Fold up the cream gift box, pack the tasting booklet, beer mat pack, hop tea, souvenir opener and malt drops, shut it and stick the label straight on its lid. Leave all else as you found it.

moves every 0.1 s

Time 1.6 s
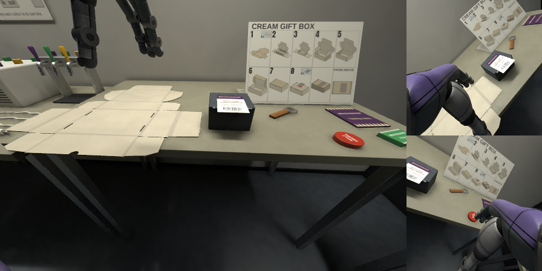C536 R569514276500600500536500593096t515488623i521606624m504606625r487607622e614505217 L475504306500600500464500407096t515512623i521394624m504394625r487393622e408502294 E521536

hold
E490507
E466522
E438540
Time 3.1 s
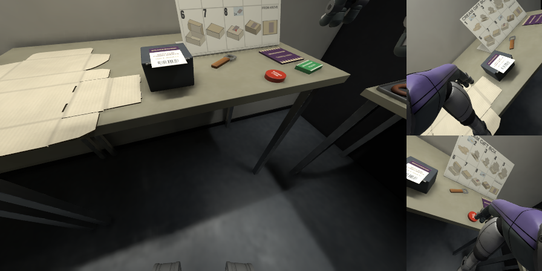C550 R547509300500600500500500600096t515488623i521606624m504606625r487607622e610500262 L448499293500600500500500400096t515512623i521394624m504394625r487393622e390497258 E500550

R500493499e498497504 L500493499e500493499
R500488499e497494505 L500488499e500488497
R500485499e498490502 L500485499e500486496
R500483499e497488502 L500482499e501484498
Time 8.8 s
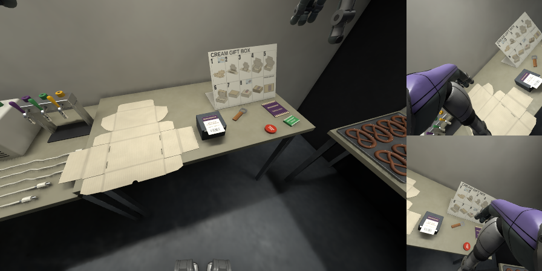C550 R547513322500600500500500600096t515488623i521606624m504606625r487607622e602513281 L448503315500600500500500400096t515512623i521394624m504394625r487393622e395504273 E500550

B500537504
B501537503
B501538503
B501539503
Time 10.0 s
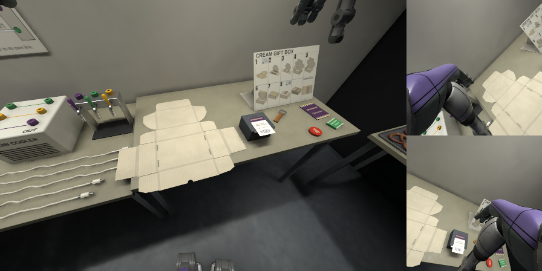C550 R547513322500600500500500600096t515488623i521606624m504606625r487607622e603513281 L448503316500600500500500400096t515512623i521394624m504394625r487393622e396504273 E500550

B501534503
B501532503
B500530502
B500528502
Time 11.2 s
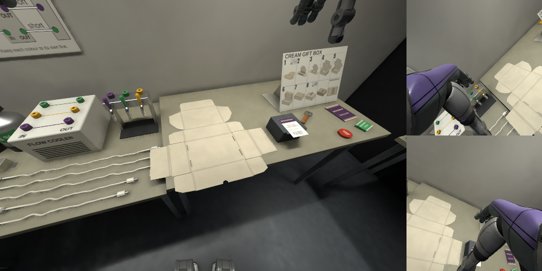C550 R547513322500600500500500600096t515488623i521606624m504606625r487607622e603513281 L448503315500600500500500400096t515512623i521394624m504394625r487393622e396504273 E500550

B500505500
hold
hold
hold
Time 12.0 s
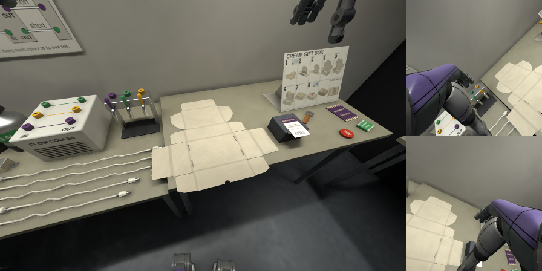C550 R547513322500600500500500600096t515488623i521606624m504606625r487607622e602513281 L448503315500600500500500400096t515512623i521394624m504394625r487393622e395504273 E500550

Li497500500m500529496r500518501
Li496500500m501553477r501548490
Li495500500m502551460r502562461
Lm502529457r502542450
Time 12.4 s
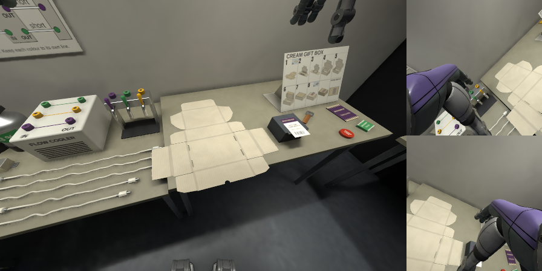C550 R547513322500600500500500600096t515488623i521606624m504606625r487607622e602513281 L448502315500600500500500400076t515512623i517395624m505447602r488445608e395504273 E500550

Lm501509473r502515459
Lm500501490r501502484
Lm500501497r500501494
Lr500500497
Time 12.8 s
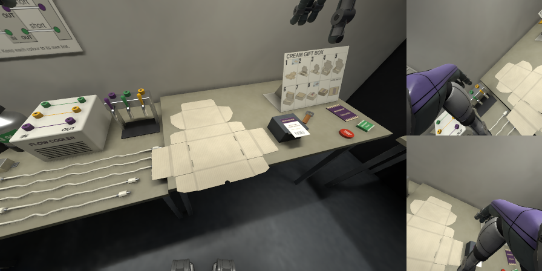C550 R547513322500600500500500600096t515488623i521606624m504606625r487607622e602513281 L448502315500600500500500400072t515512623i515395624m506456576r490460569e395504273 E500550

hold
Ri499500500m500490500r500497501
Ri497500500m500466493r500476499
Ri495500500m501446471r501442481
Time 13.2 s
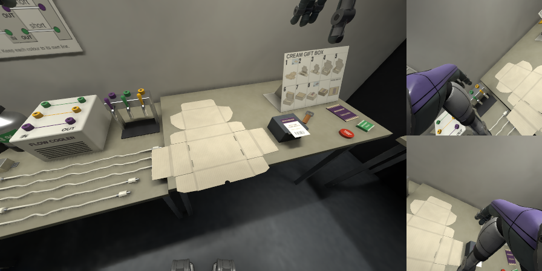C550 R547513322500600500500500600095t515488623i520606624m504591624r487598623e602513281 L448502315500600500500500400072t515512623i515395624m506457575r490460566e395504273 E500550

Ri495500500m502453457r502441455
Rm501475463r503465450
hold
Rm501498493r500501488
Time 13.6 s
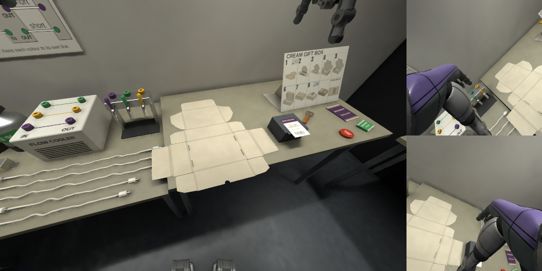C550 R547513322500600500500500600072t515488623i515605624m506544579r490540571e602513281 L448502315500600500500500400072t515512623i515395624m506457575r490460566e395504273 E500550

Rm501500495r500500495
Rm500500496r500500497
hold
hold
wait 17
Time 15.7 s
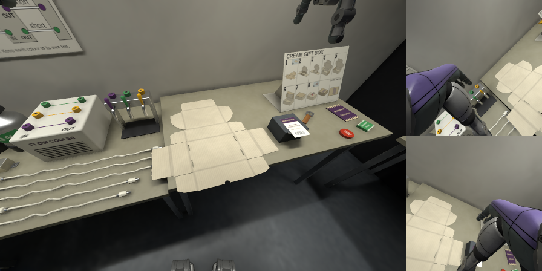C550 R547513322500600500500500600072t515488623i515605624m506543574r490540566e602513281 L448502315500600500500500400072t515512623i515395624m506457575r490460566e395504273 E500550

R502517504500493500500t500504501i500491502e510509492 L503519509499505500500t500496501i500509502e492504492
R503534507499486500500t500509502i500485502e519522486 L505539517498509500500t500491502i500515502e487510488
R506545508499484500500t500511501i500484497 L506548521497510500500t500489501i500516497e488518493
R508549509500485501500t500512500i500489492 L507550522498509500500t500488500i500511492
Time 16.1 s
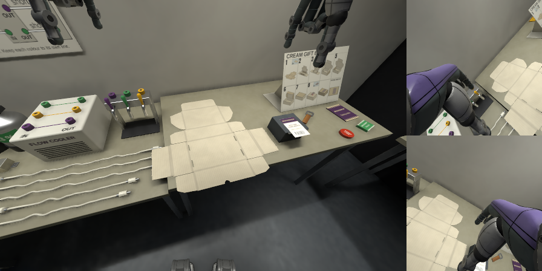C550 R548525325500600499483501599055t515496625i515590625m506543574r490540566e608520276 L450516321499600497490497401055t515504625i515410625m506457575r490460566e392508270 E500550

R509551508499486501500t500510495i501490484 L507550522499507500500t500490495i501510484
R509551506499486500500t500510490i500496491 L506549521498506500500t500490490i500505491
R510550504499486499500t500511483i500497492 L506548520498506500500t500489483i500503492
R511550504498486499500t501510493i500496498 L506549520499507500500t501490493i500504498m500500499
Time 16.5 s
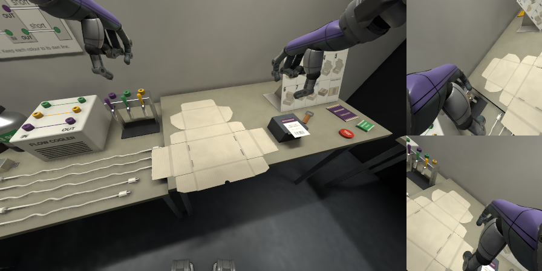C550 R552548327501600498463503593036t516512614i515581611m506543574r490540566e616532267 L453537331498600494480494402035t516488614i515420611m506457575r490460566e391519272 E500550

R512550504498485500500t500512501i502487493m500500498r500500498 L506549521499507500500t500488501i502513493m500500497r500500498
R512551503498485500500t500500498i500499498m501500500r501500500 L506550521499506500500t500500498i500501498m500499500r500499500
R511551502498486499500t500504494i501498498m501500500r500500499 L506549520499506500500t500496493i500502498m500499500r500499500
R511550501498486498500t500496495i499506502m500500501r500500501 L506549520499506500500t500504495i499493502m500500501r500500501
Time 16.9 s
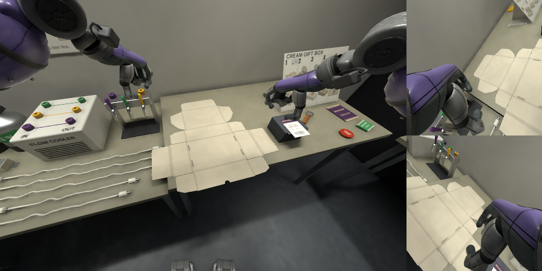C550 R557570329503600494443506582025t516519610i516575607m507543574r490540565e619539259 L455559340497600492470491405026t516481609i516426607m506456574r490459566e392529275 E500550

R510549501499486498500t500497498e502510492 L506548520499505500500t500503498
R509550501499486498500t500496499e501509495 L506549519499505500500
R509551501498486498500i500501500 L506550518500506500500i500499500e509518508
R507549501498486498500 L505548517500506501500e511517508
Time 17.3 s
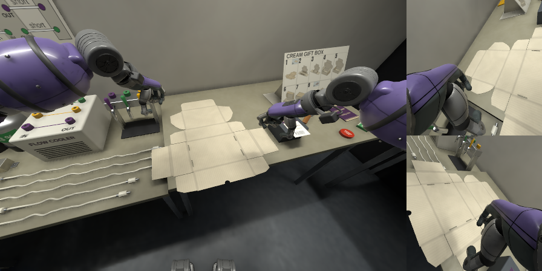C550 R562592329508599493427510567030t516516607i516578608m506543574r490540566e619544257 L458580348496599490462490408030t516484607i516421608m506456574r490460566e396537279 E500550

R505552501499487498500 L505550517499506501500e513519509
R503551502500488499500 L505550516499505500500e514520509
R502551501499489499500 L505551514499505500500e515521508
R501547501499491498500 L504552512500505501500
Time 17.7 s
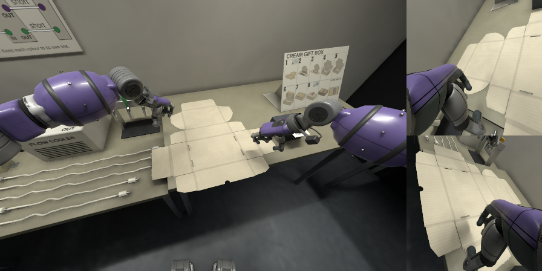C550 R564615330511599493416513552030t516515607i516578608m506543574r490540566e616552260 L460603355494599488454487412030t516484607i516422608m506456574r490460566e402546283 E500550

R500529500500495499500 L503552510500505501500
R500510500 L502549506500504500500
L501529503500503500500
hold
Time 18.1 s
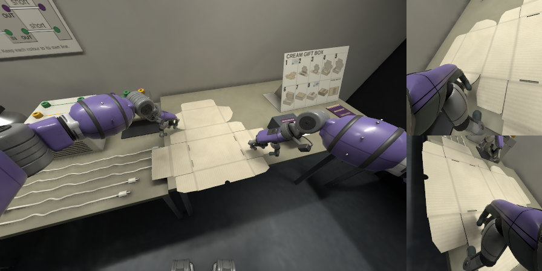C550 R564622330512599493414514548030t516515607i516578608m506543574r490540566e614555261 L461622358493599488449486415030t516484607i516422608m506456574r490460566e409555285 E500550

hold
hold
Li504506504m500507499r500505501
Li505507504
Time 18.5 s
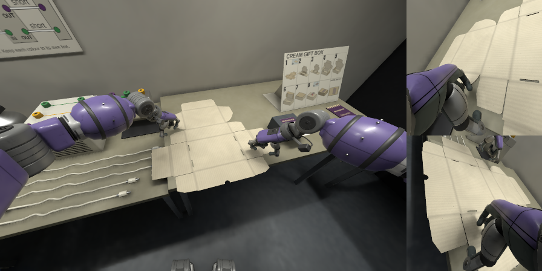C550 R564622330512599493414514548030t516515607i516578608m506543574r490540566e614555261 L461622358493599488449486415027t516484607i518424611m506461574r490463567e409555285 E500550

Li505512497m500506500r500505501
Li503513495m500503503r500503503
Li502513494m500503504r501503504
Li500512493m500502503r501503504
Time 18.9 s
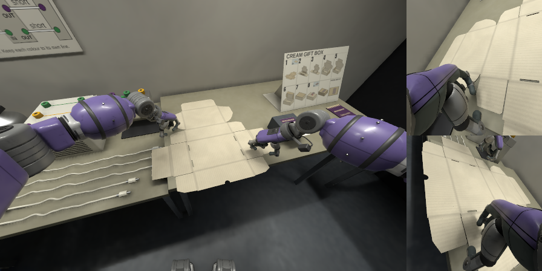C550 R564622330512599493414514548030t516515607i516578608m506543574r490540566e614555261 L461622358493599488449486415016t516484607i523441605m506466577r491467571e409555285 E500550

Li499511492r500502503
Li499510492r500501502
Li499509491
Li500508491
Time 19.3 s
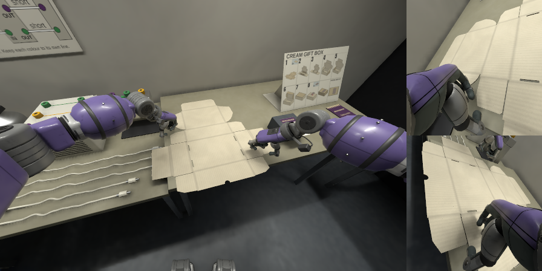C550 R564622330512599493414514548030t516515607i516578608m506543574r490540566e614555261 L461622358493599488449486415009t516484607i522454593m506466578r491469573e409555285 E500550

Li500507491
Li499507493
Ri504494503m499493499r500495501 Li499506494
Ri505493504 Li499506494
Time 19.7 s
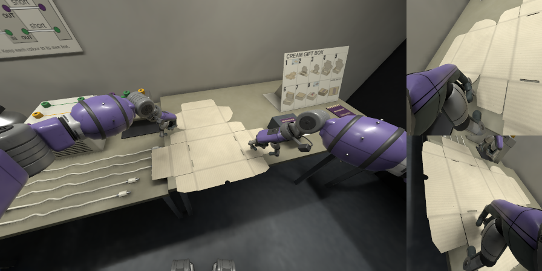C550 R564622330512599493414514548027t516515607i519575610m506539574r490537567e614555261 L461622358493599488449486415005t516484607i521463584m506466578r491469573e409555285 E500550

Ri505487496m500494500r500495501 Li499506494
Ri503487495m500497503r501497503 Li499504495
Ri501487494m500497504r501497504
Ri500489493r500498504
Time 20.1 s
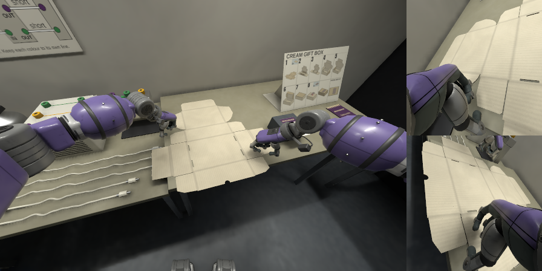C550 R564622330512599493414514548016t516515607i522559605m506534577r491532571e614555261 L461622358493599488449486415002t516484607i519467578m506466578r491469573e409555285 E500550

Ri499489492r500498503
Ri499490491
Ri499491491
Ri499492491
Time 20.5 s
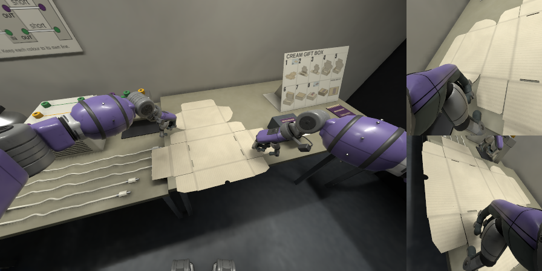C550 R564622330512599493414514548009t516515607i521546592m505534578r491531573e614555261 L461622358493599488449486415002t516484607i519467578m506466578r491469573e409555285 E500550

Ri499493492
Ri499493493
Ri499494494
Ri500494494 L500501500
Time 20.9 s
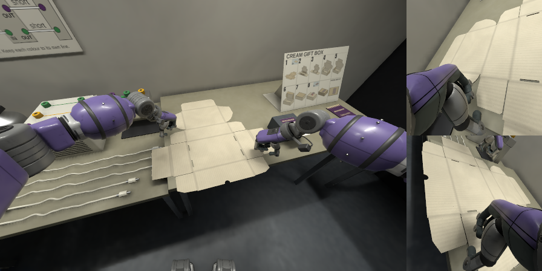C550 R564622330512599493414514548005t516515607i520537583m505534578r491531573e614555261 L461622358493599488449486415002t516484607i519467578m506466578r491469573e409555285 E500550

R500502499i500495494 L500503500
R500505499 L500505500
R500506500 L500505500
R500506500 L500505500
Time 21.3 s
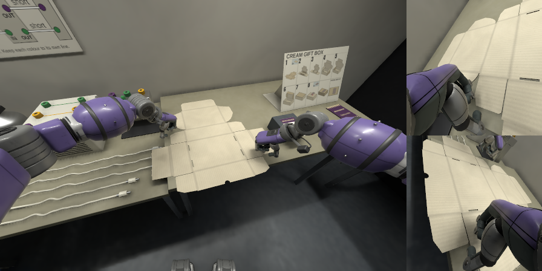C550 R564624330512599493414514548003t516515607i520533578m505534578r491531573e614556260 L461624358493599488449486415002t516484607i519467578m506466578r491469573e409555285 E500550

R500506499 L500506500
R500506499 L500506500
R500506499 L500506500
R500506500 L500506501
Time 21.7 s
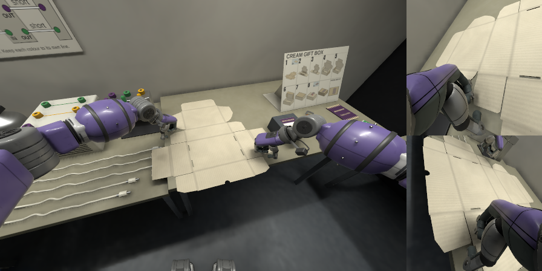C550 R564627329512599493414514548003t516515607i520533578m505534578r491531573e613557260 L461627358493599488449486415002t516484607i519467578m506466578r491469573e410557285 E500550

R500505500 L500505500
R500505499 L501505500
R500506499 L500506500
R500505500 L500505500
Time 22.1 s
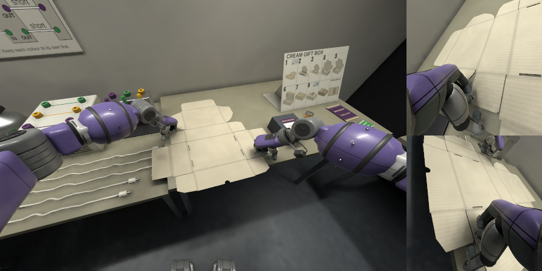C550 R564629329512599493414514548003t516515607i520533578m505534578r491531573e613558260 L461629358493599488449486415002t516484607i519467578m506466578r491469573e411558285 E500550

R500503500 L500503500
R500502500 L500502500
R500502500 L500502500
R500503500 L500502500
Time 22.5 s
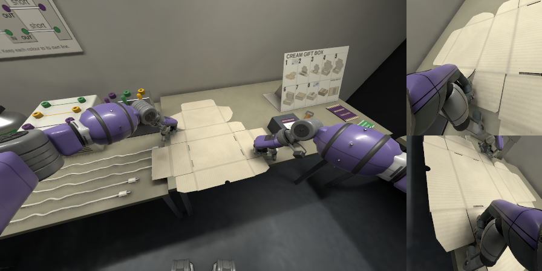C550 R564630329512599493414514548003t516515607i520533578m505534578r491531573e613558260 L461630358493599488449486415002t516484607i519467578m506466578r491469573e411558285 E500550

R500503500 L500502500
R500502500 L500503500
R500502500 L500503500
R500502500 L500502500
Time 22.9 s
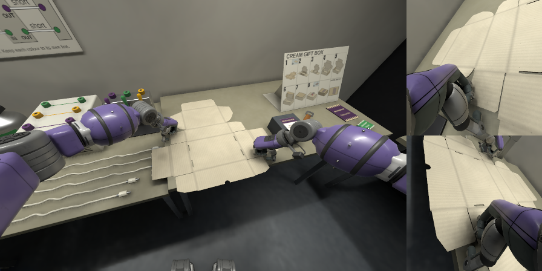C550 R564631329512599493414514548003t516515607i520533578m505534578r491531573e612559261 L461631358493599488449486415002t516484607i519467578m506466578r491469573e411559285 E500550

R500502500 L500502500
R500502500 L500502500
R500503500 L500503500
R500500500 L500500500
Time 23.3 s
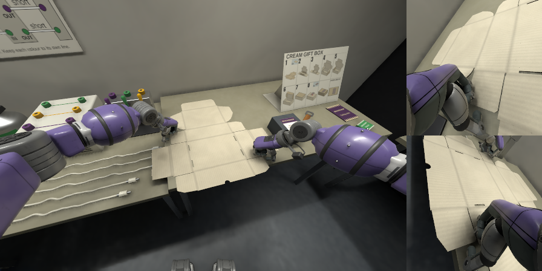C550 R564632329512599493414514548003t516516607i520533578m505534578r491531573e612559261 L461632358493599488449486415003t516484607i519467578m506466578r491469573e412559285 E500550

hold
hold
hold
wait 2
R498500500500501500500 L504501501500501500500
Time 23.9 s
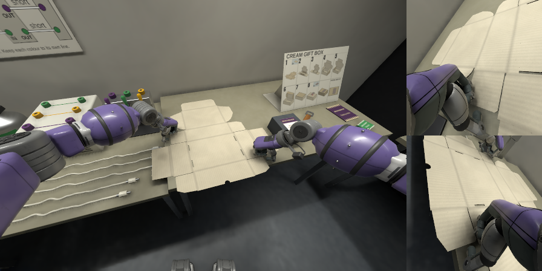C550 R564632329512599493414514549003t516515607i520533578m505534578r491531573e612559261 L461632358493599488449486415003t516484607i519467578m506466578r491469573e412559285 E500550

R495500499 L506501502
R492500496500502500500 L504501504500502500500
R491500492500504500500 L499501506501504500500
R488500489500506500500 L495501508501506500500
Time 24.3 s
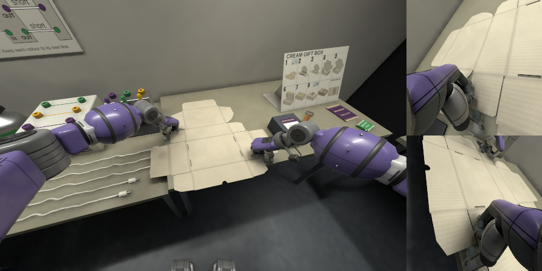C550 R560632327512599493416514553003t516515607i520533578m505534578r491531573e613559260 L462631360492599489445486418003t516484607i519467578m506466578r491469573e413559286 E500550

R484500486500507500500 L493501509500507500500
R483500485500507500500 L492501510500507500500
R483500485500507500500 L493501511500508500500
R482500485500508500500 L493501511500508500500
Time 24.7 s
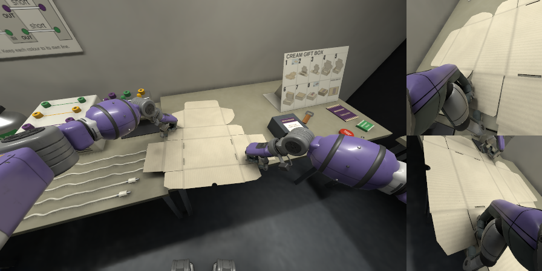C550 R553632320511599492422514562003t516515607i520533578m505534578r491531573e614560257 L459632365491599489436486425003t517484607i519467578m506466578r491469573e417559288 E500550

R483500487500507500500 L495501509500507500500
R485500489500506500500 L495501508500506500500
R488501491500505500500 L496501506500505500500
R491500494500504500500 L497501504501503500500
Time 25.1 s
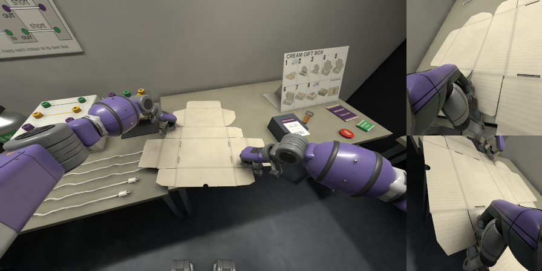C550 R547632315510599491428514568003t516515607i520533578m505534578r491531573e613562256 L457632368490599490430486430003t517484607i519467578m506466578r491469573e421560290 E500550

R494500496 L499501503501502500500
R497500498
hold
hold
hold
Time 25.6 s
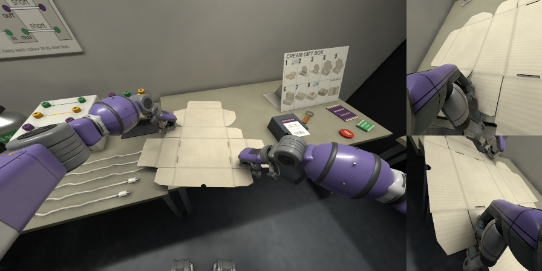C550 R546632314510599491429514569003t516515607i520533578m505534578r491531573e613562256 L457632368490599491429486431003t516484607i519467578m506466578r491469573e422560291 E500550

R503488510 L499501500
R506477522
R505483535
R501494543
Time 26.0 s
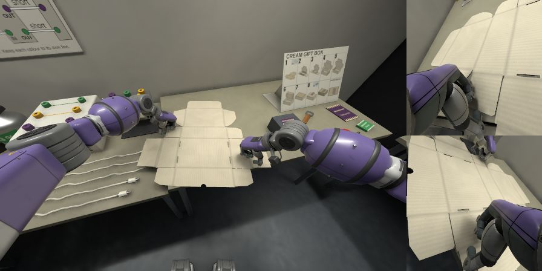C550 R547625326510599491429514569003t516515607i520533578m505534578r491531573e612561260 L457632368490599491429486431003t516484607i519467578m506466578r491469573e422560291 E500550

R500499546
R500500548500501500500e478503529
R500500546e476501529
R500500547e473501529
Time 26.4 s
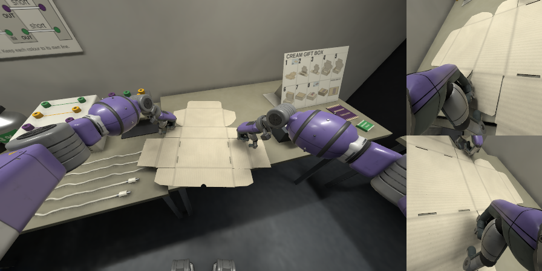C550 R547625346510599490429514569003t516515607i520533578m505534578r491531573e602563273 L457632368490599491429486431003t517484607i519467578m506466578r491469573e422560291 E500550

R500500547
R500502547
R501508541
R500514534
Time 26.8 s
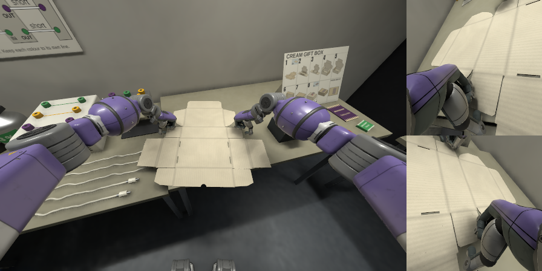C550 R547627365510599489429514569003t516515607i520533578m505534578r491531573e587563285 L457632368490599491429486431003t516484607i519467578m506466578r491469573e422560291 E500550

R500516520
R500514506
R498509500 L500502501
R495504500 L501502502500501499500
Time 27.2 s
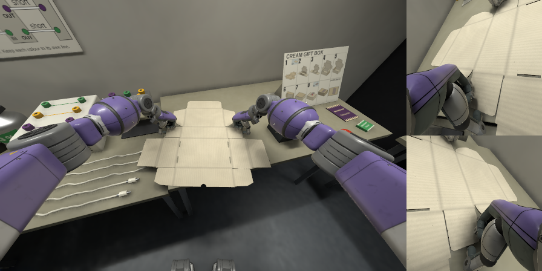C550 R547632368510599490429514569003t516515607i520533578m505534578r491531573e579564289 L457632369490599491429486431003t517484607i519467578m506466578r491469573e422560291 E500550

R492502500 L504502502
R492502500 L506502501
R494501500
R495501501 L505501501
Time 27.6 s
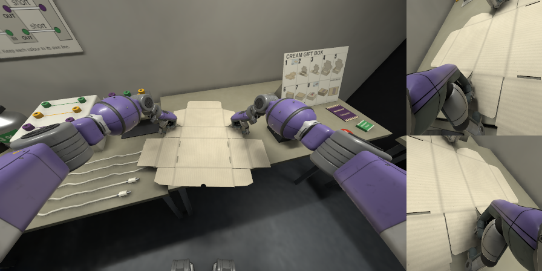C550 R545632368511599490429514569004t513514607i520533578m505534578r491531573e578564290 L458632369490599491428486432004t515486608i519467578m506466578r491469573e423560291 E500550

R495497501 L505498501
R494493500 L505494501500500500500
R494488500 L506488500
R494485500 L508484500
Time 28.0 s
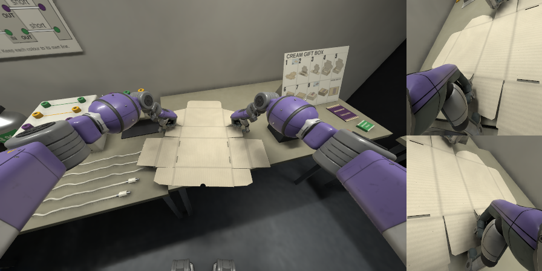C550 R544628368511599490429514569004t513514608i520533578m505534578r491531573e580563289 L458628369489599491428486432004t512486608i519467578m506466578r491469573e422559291 E500550

R491482500 L509482500
R488480500 L512480500
R484479500 L517478500e498488504
R481480500 L521480500e501488505
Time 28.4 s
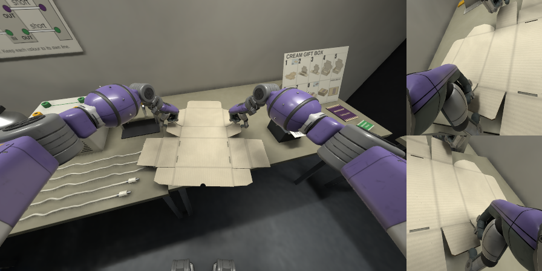C550 R540619369511599491429514569004t513514608i520533578m505534578r491531573e581560290 L462619369489599491428486432005t512486608i519467578m506466578r491469573e420555292 E500550

R477483500 L525483500
R474487500e493493507 L528486500
R472492500 L530492500
R471497500 L530497500
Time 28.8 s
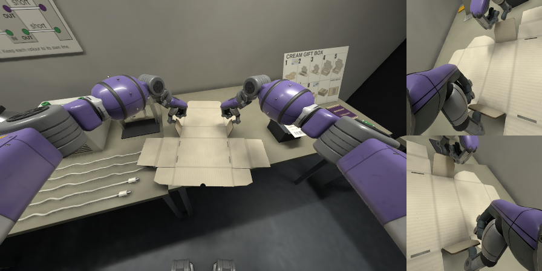C550 R529613369510599490429514569003t514515607i520533578m505534578r491531573e578557293 L474613369490599490428486432003t515485607i519467578m506466578r491469573e423551295 E500550

R471503500 L529504499
R473509500 L527510500
R480520500 L520521500
R488529500 L512530499
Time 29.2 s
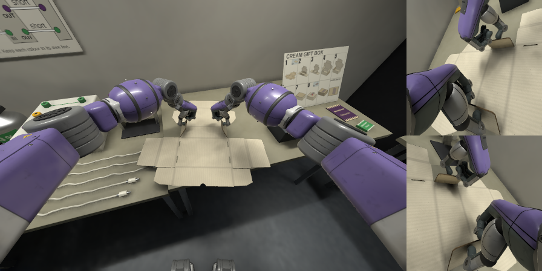C550 R519618368510599490429515569003t516516607i520533578m505533577r491531573e570559295 L483619369490599490428485432002t516484607i519467578m506466577r491469573e431553297 E500550

R493528500 L508528500
R498525499m500501501 L503525500m499500502
R499520500i499499501m500501502 L502518500i500500501m499500501
R497515500m500500501 L503514500
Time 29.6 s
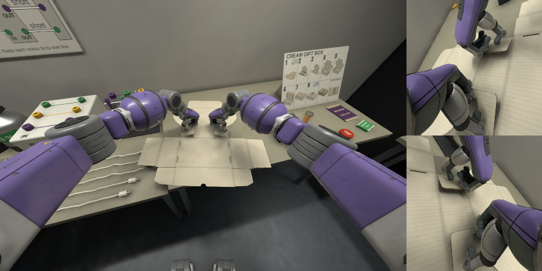C550 R517628368510599490429514569003t516515607i519532579m505534579r491531573e566563294 L485628369490599490428486432002t516484607i519468578m505466578r491469573e436558296 E500550

R497509500 L503509500
R499506500m500500499 L502507500
R499503500
R500499500 L500499500
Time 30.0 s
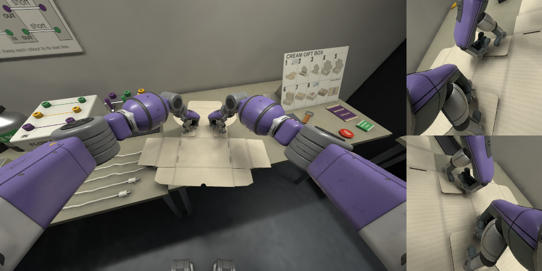C550 R517630369510599490429514569003t516515607i519532579m505534578r491531573e564564294 L486630369490599491428486432003t516484607i519468579m505466578r491469573e438560296 E500550

R503482500i500501499 L496482500e487489502
R509462500 L491462500e477479502
R519457496 L482456496e469479499
R528463492e535485495 L473463492e465483494
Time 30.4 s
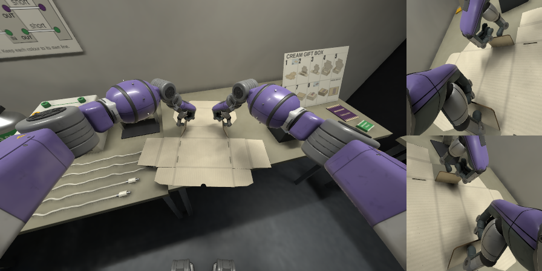C550 R523615367510599491429514569003t516515607i519533578m505534578r491531573e573560294 L480615368490599491428486432003t516484607i519468579m505466578r491469573e429553296 E500550

R536476489e537489489 L463476489e462489488
R543485486e539493483 L456485487e461492483
R545495481 L454495483
R545500479 L455500480
